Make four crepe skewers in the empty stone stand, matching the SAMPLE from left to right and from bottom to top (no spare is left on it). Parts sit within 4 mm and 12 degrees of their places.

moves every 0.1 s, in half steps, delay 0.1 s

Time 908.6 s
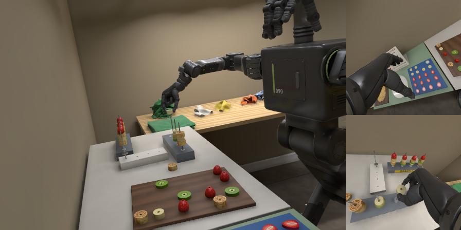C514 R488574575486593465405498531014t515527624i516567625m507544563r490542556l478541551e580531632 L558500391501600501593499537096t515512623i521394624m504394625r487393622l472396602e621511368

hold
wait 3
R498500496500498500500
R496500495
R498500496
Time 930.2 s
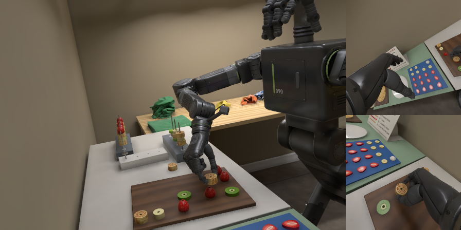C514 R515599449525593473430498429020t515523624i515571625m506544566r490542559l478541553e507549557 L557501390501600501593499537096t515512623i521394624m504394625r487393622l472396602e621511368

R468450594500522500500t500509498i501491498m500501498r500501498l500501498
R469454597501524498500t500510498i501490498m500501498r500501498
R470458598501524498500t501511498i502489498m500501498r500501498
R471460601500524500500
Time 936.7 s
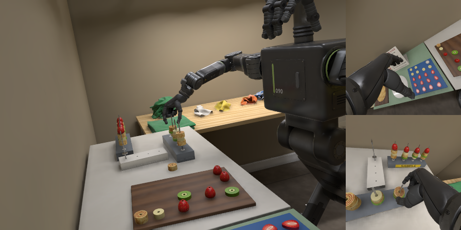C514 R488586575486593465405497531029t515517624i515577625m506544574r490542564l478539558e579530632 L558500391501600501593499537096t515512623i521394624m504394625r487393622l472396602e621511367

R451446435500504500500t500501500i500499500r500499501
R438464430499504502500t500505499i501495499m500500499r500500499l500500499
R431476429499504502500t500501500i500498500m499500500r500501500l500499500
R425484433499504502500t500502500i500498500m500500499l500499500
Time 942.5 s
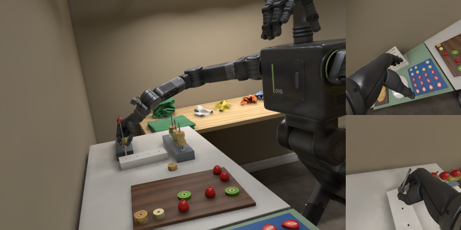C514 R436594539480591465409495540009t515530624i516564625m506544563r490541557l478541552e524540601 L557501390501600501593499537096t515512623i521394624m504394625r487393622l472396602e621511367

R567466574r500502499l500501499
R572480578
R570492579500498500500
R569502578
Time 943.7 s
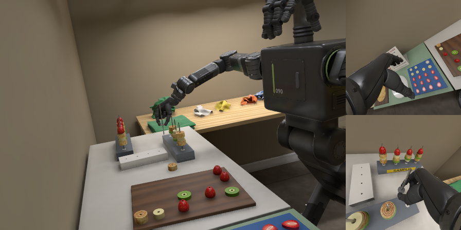C514 R476591585479591465408494540009t515530624i516564625m506545563r490543556l478542551e575528631 L558500391501600501593499537096t515512623i521394624m504394625r487393622l472396602e621511367

R527512531t502511497
R513506515
R505502506
hold
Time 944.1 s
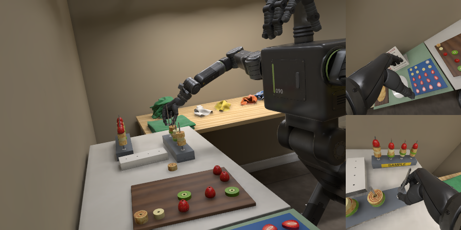C514 R484595594479591465408494539009t515530624i516564625m506545563r490543556l478542551e583526632 L558500391501600501593499537096t515512623i521394624m504394625r487393622l472396602e621511368

hold
hold
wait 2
R495498496
hold
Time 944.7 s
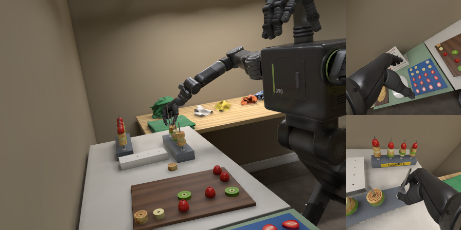C514 R484595594480591465408495539009t515530624i516564625m506545563r490543556l478542551e583525632 L558500391501600501593499537096t515512623i521394624m504394625r487393622l472396602e621511368

hold
hold
R500504497502500501500
R500508497
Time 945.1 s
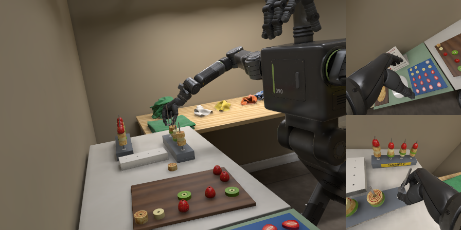C514 R484595594480591465408495539009t515530624i516564625m506545563r490543556l478542551e583526632 L558500391501600501593499537096t515512623i521394624m504394625r487393622l472396602e621511368

R500506497
R498504499501500498500
R498502499
hold
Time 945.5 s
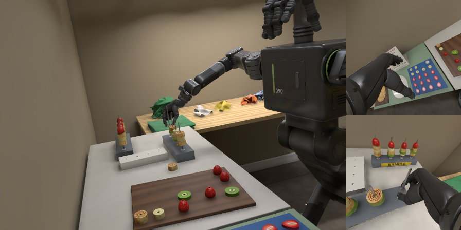C514 R484596594479591465408494539009t515530624i516564625m506545563r490543556l478542551e582526632 L558500391501600501593499537096t515512623i521394624m504394625r487393622l472396602e621511368

hold
R500504500
R501508498
hold
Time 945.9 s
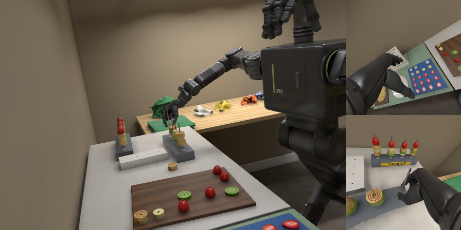C514 R484597594480592466408494539009t515530624i516564625m506545563r490543556l478542551e582526632 L558500391501600501593499537096t515512623i521394624m504394625r487393622l472396602e621511368

hold
hold
R497506498
R497512498
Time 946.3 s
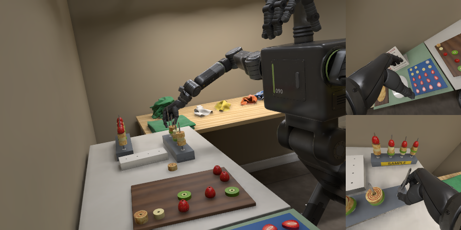C514 R484598594480592466408494539009t515530624i516564625m506545563r490543556l478542551e582526632 L558500391501600501593499537096t515512623i521394624m504394625r487393622l472396602e621511368

R497518498
R500522497
R500522497
R498516499t502508498i501491497
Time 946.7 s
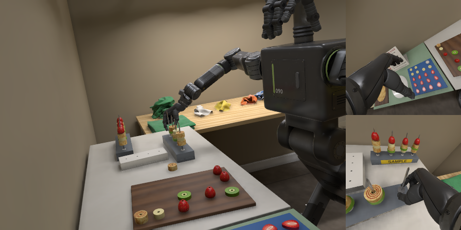C514 R484603593480592466408494539009t515530624i516564625m506545563r490543556l478542551e580527631 L558500391501600501593499537096t515512623i521394624m504394625r487393622l472396602e621511368

R498508499t500503499i500497499
R498502499t500499500i500501500
Ri500501500
Rt500498500i500502500
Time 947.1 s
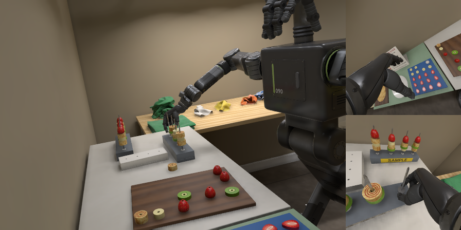C514 R484604594480592466408494539012t516528624i516565625m506545563r490543556l478542551e579528631 L558500391501600501593499537096t515512623i521394624m504394625r487393622l472396602e621511368

Rt500498500i500502500
Rt500494500i500506500m500500502r500499501l500499501
Ri500506500m500499505r500499502
Rm500500506r500498506l501498505
R498496499m500500506r500499504l501499503
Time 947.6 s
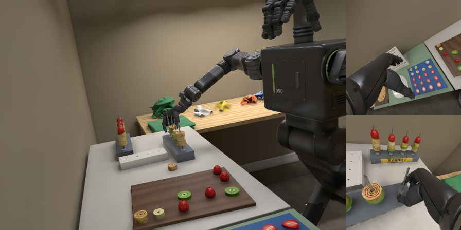C514 R483604594480592466408494539020t515523624i516571625m506544567r490542557l478541552e579528631 L558500391501600501593499537096t515512623i521394624m504394625r487393622l472396602e621511368

R500476497t500493500i500506500m500500505r500499507l501499505
R500448497m500499504r500499505l500499504e522494501
R500418497m500499503r500499503l500499504
R499400494r500500501l500500502
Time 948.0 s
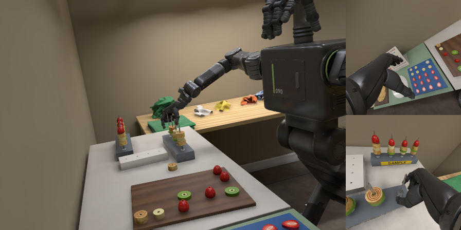C514 R483597593480592466408494539029t515516624i515577625m506544573r490540565l478539558e581527632 L558500391501600501593499537096t515512623i521394624m504394625r487393622l472396602e621511368

R497394478r500500501
R493400457
R488420430
R486442409
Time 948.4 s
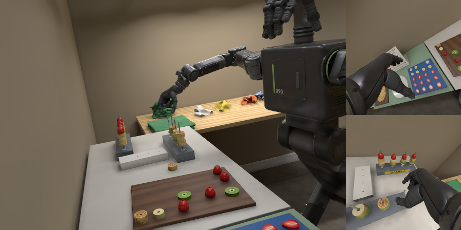C514 R483576587479592466408494539030t515515624i515578625m506543574r490540566l478539559e584524631 L558500391501600501593499537096t515512623i521394624m504394625r487393622l472396602e621511368

R485462395
R483480391
R482494388501500498500
R485502385
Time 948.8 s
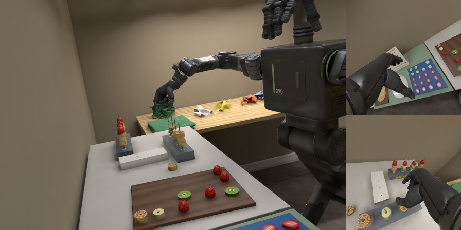C514 R480569565480592466408494539030t515515624i515578625m506543574r490540566l478539559e569527630 L558500391501600501593499537096t515512623i521394624m504394625r487393622l472396602e621511368

R485510385
R485516388498500499500e393530449
R484520389e398528439
R485522391e400522426
